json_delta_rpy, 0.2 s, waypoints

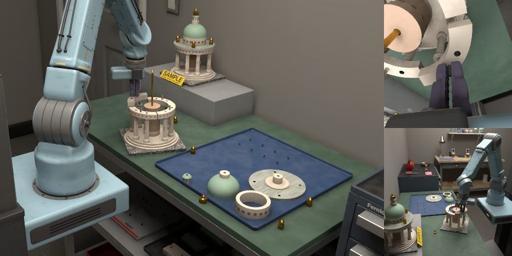R 442 238 161, 0 1 -100, -91 42 0, 4. Camera -429 -1001 729, 61 67 -42, 75 -66 5

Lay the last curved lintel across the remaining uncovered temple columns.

{"arm": {"position": {"x": 0.6, "y": -1.9, "z": -5.0}, "grip": 0.00}}
